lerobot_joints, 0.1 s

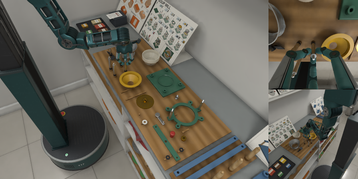R joints 18 10 91 41 -97 99, 445 -42 101, 0 1 -100, -34 -94 -1, 15, tips 0 -15 152, 14 8 153, -14 8 153. Torso joints 811. Base. Camera 219 -891 864, 21 62 -76, 95 -31 0
{"j1.pos": 17.9, "j2.pos": 9.9, "j3.pos": 91.0, "j4.pos": 40.7, "j5.pos": -96.9, "j6.pos": 98.8, "grip.pos": 10, "thumb_x.pos": 0.0, "thumb_y.pos": -15.0, "thumb_z.pos": 152.4, "index_x.pos": 14.3, "index_y.pos": 8.3, "index_z.pos": 152.7, "middle_x.pos": -14.0, "middle_y.pos": 8.1, "middle_z.pos": 152.7, "t1.pos": 811.3, "forward.pos": 0.0, "left.pos": 0.0, "turn_left.pos": 0.0}

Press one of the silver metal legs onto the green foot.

{"j1.pos": 17.9, "j2.pos": 9.9, "j3.pos": 91.0, "j4.pos": 40.6, "j5.pos": -96.9, "j6.pos": 98.8, "grip.pos": 0, "thumb_x.pos": 0.0, "thumb_y.pos": -10.0, "thumb_z.pos": 152.4, "index_x.pos": 9.3, "index_y.pos": 5.3, "index_z.pos": 152.7, "middle_x.pos": -9.0, "middle_y.pos": 5.1, "middle_z.pos": 152.7, "t1.pos": 811.3, "forward.pos": 0.0, "left.pos": 0.0, "turn_left.pos": 0.0}
